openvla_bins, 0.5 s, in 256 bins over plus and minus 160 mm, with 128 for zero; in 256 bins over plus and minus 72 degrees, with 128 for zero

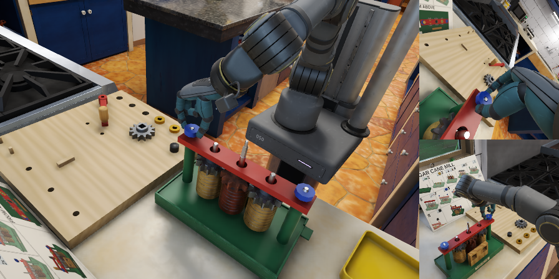R -32 -21 524, -12 78 62, -80 -44 41, 13, tips 13 22 105, 12 58 105, 5 37 54. Base. Camera 471, 11 -79 -61

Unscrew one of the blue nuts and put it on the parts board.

128 128 128 132 104 109 0 128 128 128 128 128 128 128 128 128 128 128 128
